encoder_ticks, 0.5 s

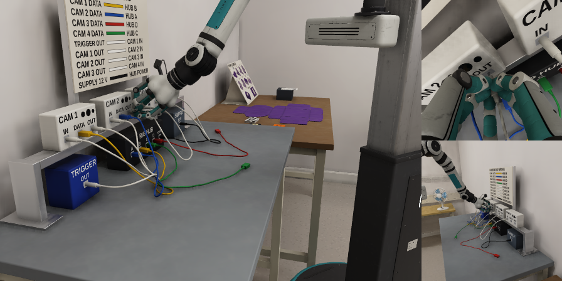R joints -80 67 81 -117 31 -36, 297 727 174, 56 57 -60, -42 -43 -80, 11, tips 0 -11 144, 8 -2 143, 10 10 144, -11 10 145, -9 -3 142. Torso joints 930. Base. Camera -748 1036 401, 84 -45 -29, -47 -88 0
1133,2810,2967,713,2397,1636,11,0,-11,144,8,-2,143,10,10,144,-11,10,145,-9,-3,142,930,0,0,2048

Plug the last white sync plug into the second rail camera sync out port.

1137,2815,2958,718,2392,1626,22,0,-22,147,20,-6,146,13,17,146,-13,18,146,-21,-7,146,930,0,0,2048
